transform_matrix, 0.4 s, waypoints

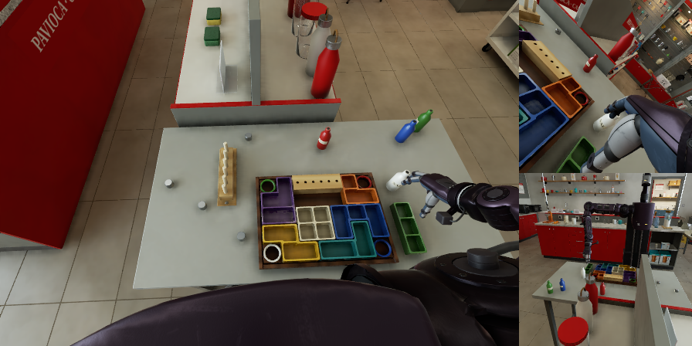R 294 -450 124, 0 0 -100, 100 0 0, 80, tips 13 -6 105, 20 86 105, 5 86 105, -8 34 56, -18 33 50. Base. Camera 113 -14 699, 48 -7 -88, -15 -99 0
matrix: -0.001 1.000 0.001 0.294 1.000 0.001 0.003 -0.450 0.003 0.001 -1.000 0.124; gripper: 0.080; thumb: 0.013 -0.006 0.105; index: 0.020 0.086 0.105; middle: 0.005 0.086 0.105; ring: -0.008 0.034 0.056; little: -0.018 0.033 0.050
base: 0.000 0.000 0.000

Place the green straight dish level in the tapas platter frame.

matrix: -0.003 1.000 0.000 0.295 1.000 0.003 0.000 -0.450 0.000 0.000 -1.000 0.123; gripper: 0.081; thumb: 0.013 -0.007 0.105; index: 0.020 0.087 0.105; middle: 0.004 0.086 0.105; little: -0.018 0.032 0.050
base: -0.005 0.012 -0.104
